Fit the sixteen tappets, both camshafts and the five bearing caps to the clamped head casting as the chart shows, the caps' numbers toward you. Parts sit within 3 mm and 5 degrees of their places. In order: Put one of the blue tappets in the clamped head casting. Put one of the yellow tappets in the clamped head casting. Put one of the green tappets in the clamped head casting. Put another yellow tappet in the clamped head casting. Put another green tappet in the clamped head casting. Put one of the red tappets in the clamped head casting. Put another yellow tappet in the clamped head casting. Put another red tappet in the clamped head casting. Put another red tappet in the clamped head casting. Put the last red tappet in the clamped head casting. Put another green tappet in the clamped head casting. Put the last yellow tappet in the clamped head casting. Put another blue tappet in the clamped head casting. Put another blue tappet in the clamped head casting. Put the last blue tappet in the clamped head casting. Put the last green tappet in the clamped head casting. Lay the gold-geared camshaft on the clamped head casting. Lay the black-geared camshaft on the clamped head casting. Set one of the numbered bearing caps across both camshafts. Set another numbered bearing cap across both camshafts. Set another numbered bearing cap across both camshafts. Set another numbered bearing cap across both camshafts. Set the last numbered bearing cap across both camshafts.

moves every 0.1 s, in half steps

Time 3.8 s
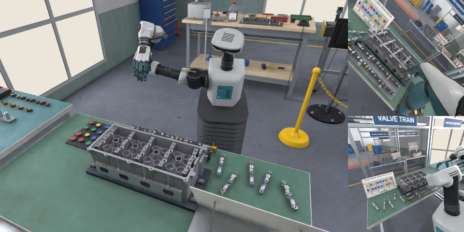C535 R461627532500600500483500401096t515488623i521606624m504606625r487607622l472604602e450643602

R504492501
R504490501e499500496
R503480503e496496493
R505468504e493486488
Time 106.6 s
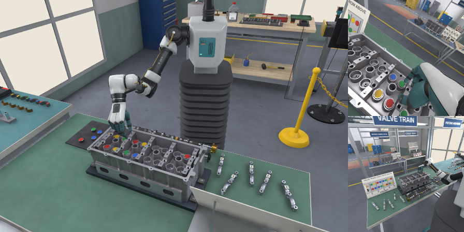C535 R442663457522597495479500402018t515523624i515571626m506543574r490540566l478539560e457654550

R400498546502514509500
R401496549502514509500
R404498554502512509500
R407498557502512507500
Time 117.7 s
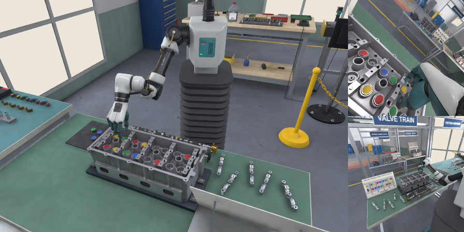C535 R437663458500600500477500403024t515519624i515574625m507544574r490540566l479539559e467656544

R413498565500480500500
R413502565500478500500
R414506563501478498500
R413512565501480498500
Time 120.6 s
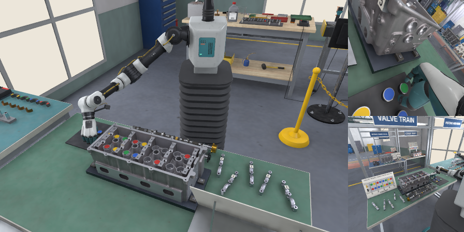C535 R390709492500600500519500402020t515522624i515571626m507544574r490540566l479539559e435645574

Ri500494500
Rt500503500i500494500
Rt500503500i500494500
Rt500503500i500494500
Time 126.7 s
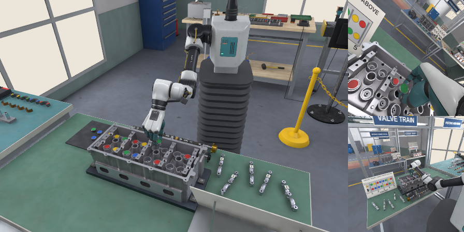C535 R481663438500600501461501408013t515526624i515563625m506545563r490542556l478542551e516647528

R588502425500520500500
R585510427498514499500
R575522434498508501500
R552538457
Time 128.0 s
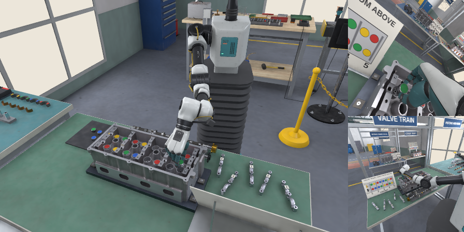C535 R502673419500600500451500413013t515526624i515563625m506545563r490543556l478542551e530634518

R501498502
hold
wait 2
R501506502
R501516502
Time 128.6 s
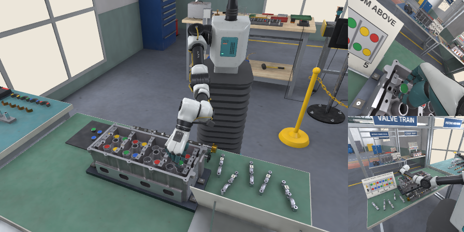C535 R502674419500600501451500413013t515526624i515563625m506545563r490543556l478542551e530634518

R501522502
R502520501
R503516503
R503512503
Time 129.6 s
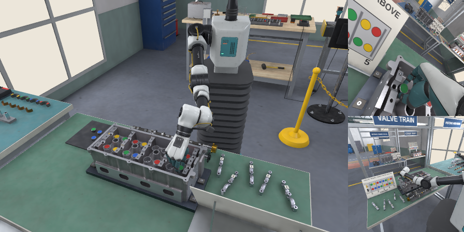C535 R502680419500600500451500413013t515526624i515563625m506545563r490542556l478542551e530635519

Rt501511497i502490497
Rt500499500i500499500
Rt500498500i500502500
Rt500497500i500504500
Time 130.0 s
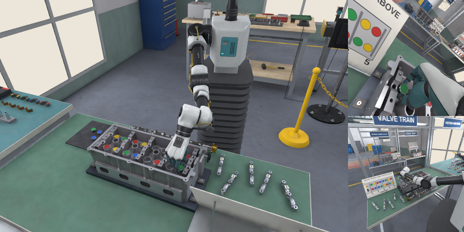C535 R502680419500600500451500413016t515524624i515564625m506545563r490542556l478542551e530635519

Rt500493500i500511500m500500502r500499502l500499501
R501492502t500493500i500511500m500497504r500497503l500500503
R501466502t500497500m500498508r500498506l500499504
R498436508t500501500i500501500m500499507r500499504
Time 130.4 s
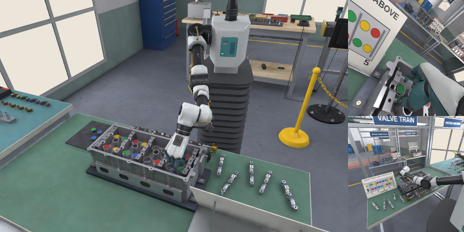C535 R501677419500600500451500413026t515518624i515576625m506543569r490540561l478541555e530635519

R478422527498502499500m500501506r500500503l501498504
R453428549500504500500m500501504r500500502
R431450566500506500500r500500502l501499503
R423468574500510500500r500500502
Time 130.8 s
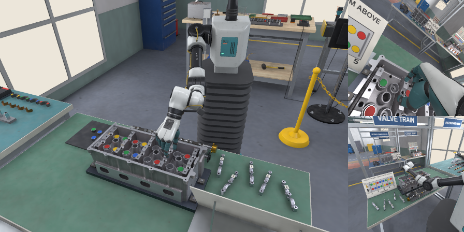C535 R491665430500600499448499415025t515519624i515574625m506543574r490540564l479539558e526641522

R417484580502514501500r500500502l500500502
R419488581502516501500r500500502
R419494581502516501500
R417494580500516500500
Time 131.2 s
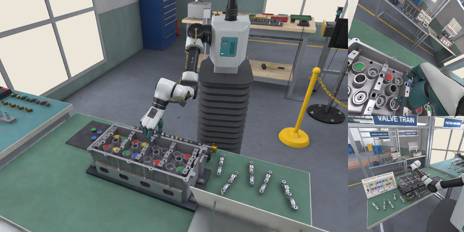C535 R473663446500600500438500421025t515519624i515574625m506544574r490540566l478539560e516650531

R417496580500516500500
R417496578500516500500
R419496579502516501500
R419496579502516501500
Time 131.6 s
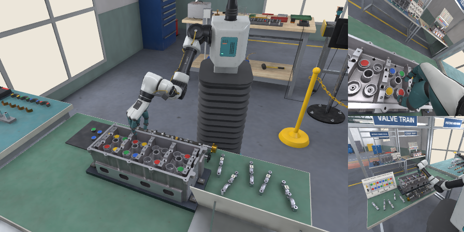C535 R456663463499600500430499429025t515519624i515574625m506544574r490540566l478539560e501655542

R417496578500516500500
R417498578500516500500
R417500580500516500500
R419504579500516500500
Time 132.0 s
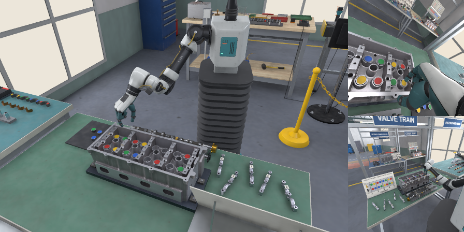C535 R438664479500600500422500438025t515519624i515574625m506544574r490540566l478539560e484656558

R419508579500516500500
R420512577500516500500
R420518577500516500500
R422526576500516500500
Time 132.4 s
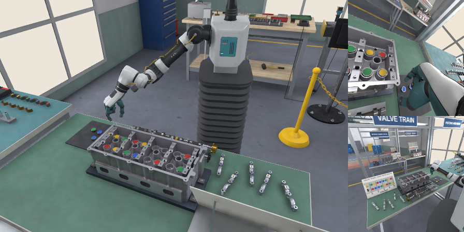C535 R421668496500600500415500447025t515519624i515574625m506544574r490540566l478539560e466648580

R425538574500516500500
R428548569500516500500
R436562563500516500500
R445576555500514500500
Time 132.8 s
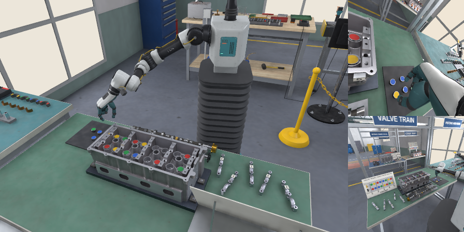C535 R406680510500600500410500457025t515519624i515574625m506544574r490540566l478539560e457636596

R457590540500508500500
R471596527500504500500
R488586513
R498568506
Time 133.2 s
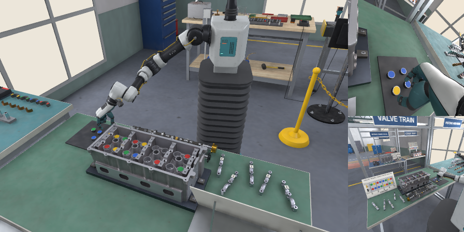C535 R400699515501600500408501460025t515519624i515574625m506544574r490540566l478539560e462643596

R504536501
R502510499
hold
R502496501
hold
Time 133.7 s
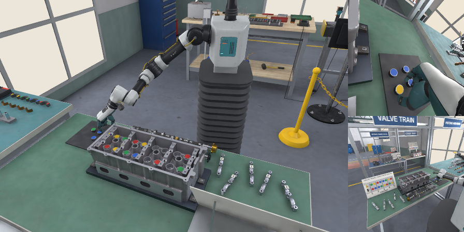C535 R400702515500600500408500460025t515519624i515574625m506544574r490540566l478539560e465647595

R502504501
R502516501
R502526501
R502528501
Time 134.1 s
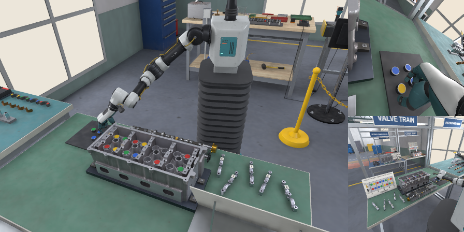C535 R400706515500600500409500460025t515519624i515574625m506544574r490540566l478539560e467649593

R502518501
R502506501
hold
hold
Rt500505500i500495500
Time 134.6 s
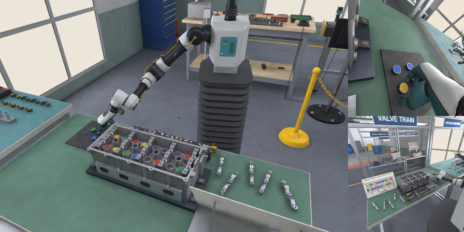C535 R400708515500600500408500460024t515520624i515574625m506544574r490540566l478539560e468651592

hold
Rt500505500i500495500
Rt500504500i500495500
Rt500504500i500495500
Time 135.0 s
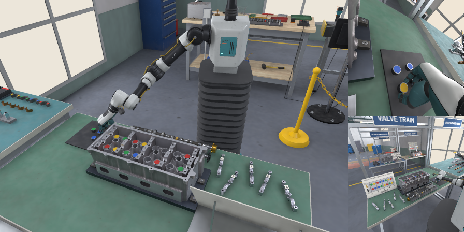C535 R400708515500600500408500460015t515525624i516568626m506544574r490540566l478539560e468651592

Rt500504500i500495500
Rt500501500i500498500
R502498501t501508498i501491497m500500499r500501499l501500499
Rt501515496i502484495m500500497r500500497l501500497
R502492501t502520494i503481493
R504466501t501519494m500500497r500500497l501500497
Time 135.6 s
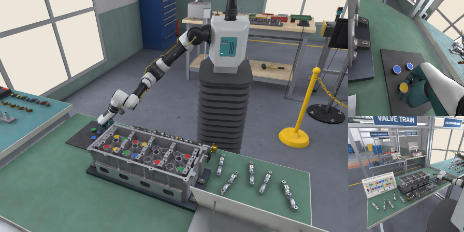C535 R400708515500600500408500460012t515528624i516565625m506544572r490540564l479539557e468651592

R502436501t501520494i502481494m500500497r500500497l501500497
R504408499i502481494m500500497r500500497
R507392496500496500500t502520494m500500497r500500497l500500498
R516388488500490500500
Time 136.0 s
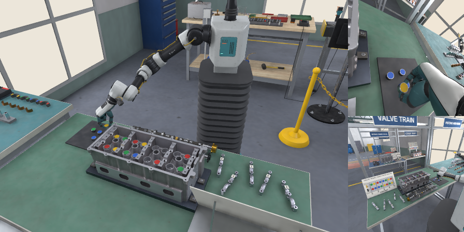C535 R401692514500600500409499459011t515528624i515565625m506544568r491540560l479539554e460640598

R525390478500484500500m500500497r500501497l500500498
R538396467502482501500
R550406456502480499500m500500497l500501498
R560426444501478498500
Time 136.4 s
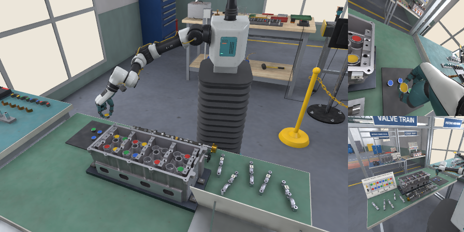C535 R408671508499600500415500448011t515528624i516565625m506544565r491541557l479540552e453626599

R569442434500478500500m500501498r499501499l500501499
R577464426500478500500
R581478421500478500500
R581490421500478500500r500502499l500501499
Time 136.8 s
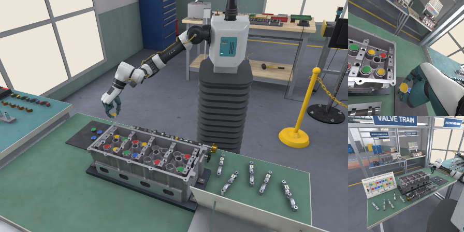C535 R422663493500600500424500435012t515528624i516565625m506545563r490541556l479541551e463643582

R582494424500478500500
R582496424500480500500
R582496424500480500500
R580496423499478502500
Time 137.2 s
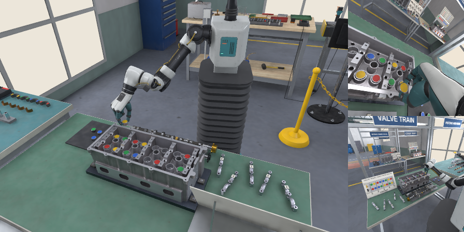C535 R439663476500600500435501424012t515528624i516565625m506545563r490543556l478542551e479653560

R580498425499478502500
R582498425500480500500
R582496425498480499500
R582494424498478499500
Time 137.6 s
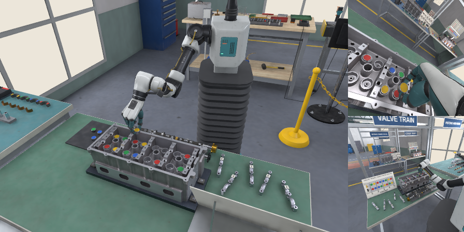C535 R455663460500600500447500415012t515528624i516565625m506545563r490543556l478542551e495654544

R582496424500478500500
R582496425499480502500
R582496424498480501500
R582496424498482499500
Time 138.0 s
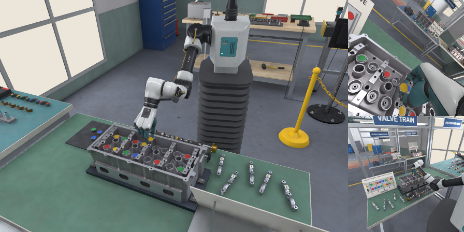C535 R472663443500600500461500408012t515528624i516565625m506545563r490543556l478542551e509649532

R580500425500484500500
R578510429500488500500
R572522435
R550536456498498501500
